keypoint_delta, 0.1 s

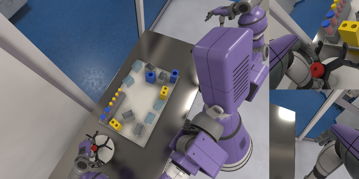R 411 747 748, 0 100 0, -56 0 83, 96, tips 15 -12 123, 21 106 124, 4 106 125, -12 107 122. L -325 882 46, 1 100 -1, 34 -1 -94, 44, tips 15 -17 124, 24 -77 125, 6 -77 125, -10 -40 66. Base. Camera 1030, -10 91 41, 99 11 0

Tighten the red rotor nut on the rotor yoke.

R500500500t500500500i500500500m500500500r500500500 L500500499519500519480500485t500500499i499500500m500500500r500500499 B500500500
